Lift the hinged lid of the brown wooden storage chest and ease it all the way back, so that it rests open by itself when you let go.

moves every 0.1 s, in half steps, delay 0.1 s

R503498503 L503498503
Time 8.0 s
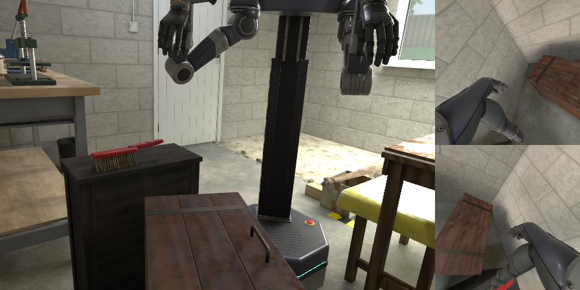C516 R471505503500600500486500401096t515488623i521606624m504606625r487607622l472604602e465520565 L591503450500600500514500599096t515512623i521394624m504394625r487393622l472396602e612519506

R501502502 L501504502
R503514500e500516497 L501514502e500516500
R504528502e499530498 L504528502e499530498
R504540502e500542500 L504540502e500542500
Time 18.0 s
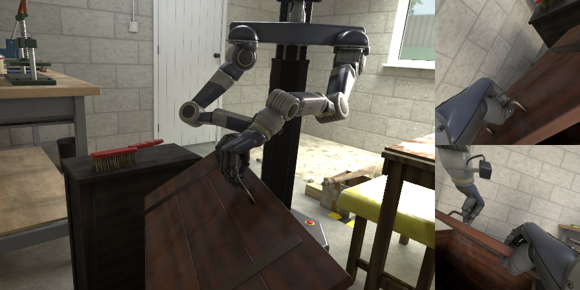C516 R514587491470569434432436464017t516530623i521561624m504562623r487563622l472563609e479565570 L515583440498598478597507521000t514463624i518452623m505453623r487448622l473451609e596542509

L500460510t500500499i500495500m500496500r500495500l500495500
R493490498500500497500r501496499 L508438519t500508499i501486502m500489501r500486500l500482500
R489484496501500494500 L525426531t501516499i501480502m500476502r500484500l499480500
R483474495501502492500 L548430541t501522500i502473502m500476502r500481500l499478501
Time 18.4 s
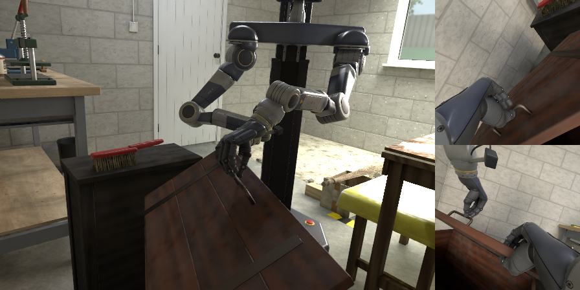C516 R514588491471569434432437464017t516529623i521560623m504561623r487561622l472563609e479565570 L515575442497597477597508521009t514469624i519444624m505446623r487440622l472442610e597543508

R472462491503502485500 L566438550t500515500l499483500
R460448489504500479500 L574446556t500506500m500490500r500489500l501488499
R446434487507500474500 L574454553
R435428486508500468500 L569462547
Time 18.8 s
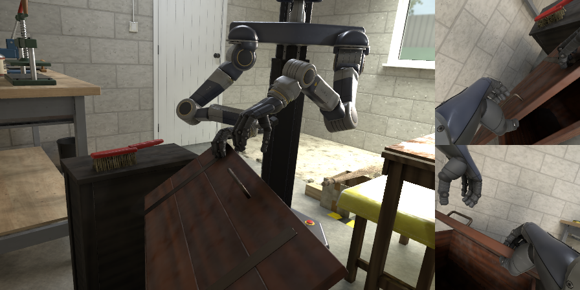C516 R510581490477573435426444463017t516529623i521560623m504561623r488561622l472563609e475562573 L528561453497597477597508522055t515489624i520418626m505421625r487421622l471417610e607551510

R428428484506500467500 L558472540
R425430484506500467500 L546478532
R421436485508500468500e475474533 L530486522
R419444486508500468500e475468526 L517494515
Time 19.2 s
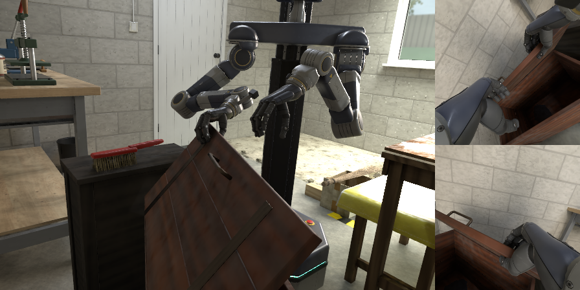C516 R497568487495580440415465461017t516529623i521560623m504561623r488561622l472563609e469557582 L541554462497597477597508522057t515489624i520418626m504417625r487417622l472415609e614556512

R415450484506500467500e474466521 L509496508
R410454481506500467500e474462516
R407460480508500468500e475460510
R406466479508500468500i499488496r500496498e477460506
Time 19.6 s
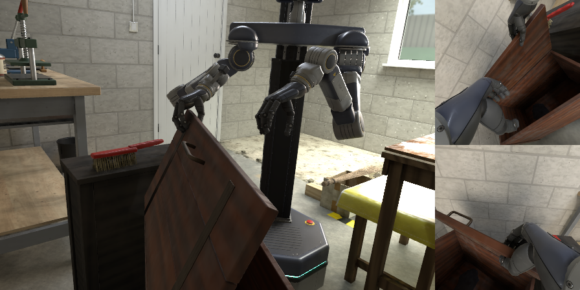C516 R481558483514582444410488459017t516529623i521560623m504561623r488561622l472563609e463550587 L543553464497597477597508522057t515489624i520418626m504417625r487417622l472415609e615557512

R407474480508500465500e479464499
R407480480506500467500e480468491 L500500500
R414486482506500469500e482472484
R422492483506500472500e485476479
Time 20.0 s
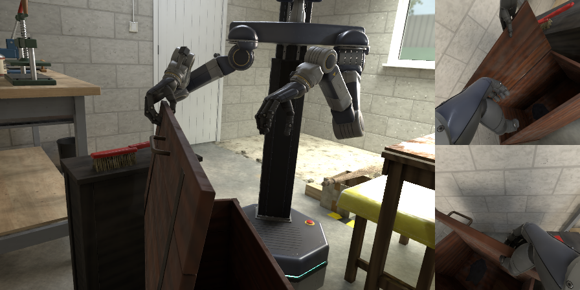C516 R461551479533579448409512459016t516530623i520561624m504562623r487561621l472563609e458542587 L543553464497597478597507522057t515489624i520418626m504417625r487417622l472415609e615557512

R436496488505498475500t502529489i500486495m501494498e490480478
R451500491505498481500e492484478
R465502495503500485500e495488481
R476502496503500487500
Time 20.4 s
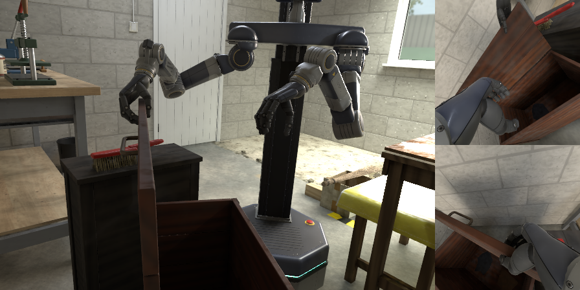C516 R447550475547574452413529460016t516531623i520561624m504562624r487561621l472563609e456537583 L543553464498597478597507522057t515489624i520418626m504417625r487417622l472415609e614557512

R489500499
hold
hold
hold
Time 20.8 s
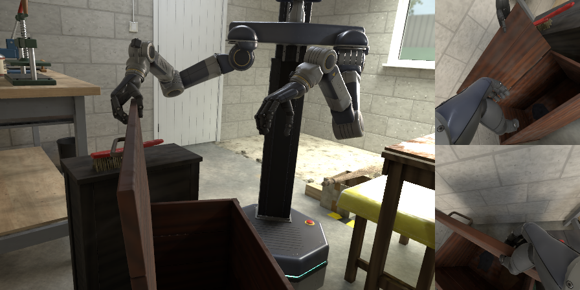C516 R443550475550572452414534461016t516531623i521562624m505562624r487562621l472563609e455536581 L543553464498597478597507522057t515489624i520418626m504417625r487417622l472415609e615557512

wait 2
R503500500502498496500t501527489i500484494m500493497r501496499
R500500500
R497500500501498494500
R494500499501500494500
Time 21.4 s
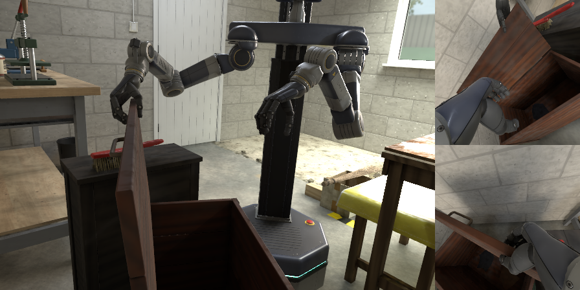C516 R442551475551572452415535461016t516531623i522562624m505562624r488562622l472563609e455536581 L543553464498597478597507522057t515489624i520418626m504417625r487417622l472415609e615557512

R494500499501500494500
R494500499501498494500
R494500499501498494500
R494500499
